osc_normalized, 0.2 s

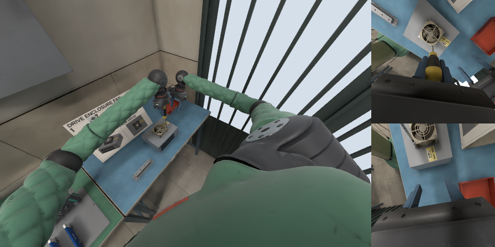R 684 -402 163, -12 41 -91, 96 28 0, 60. L 608 -271 256, 1 1 -100, 63 -78 0, 29. Base. Head -38 50. Camera 125 -55 772, 50 -39 -77, -62 -79 0

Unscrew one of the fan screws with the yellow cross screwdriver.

[0.000, 0.000, 0.000, 0.000, 0.000, 0.000, -0.09, -0.006, -0.005, 0.012, -0.005, 0.011, 0.000, 1.00, 0.000, 0.000, 0.000, 0.000, 0.000]
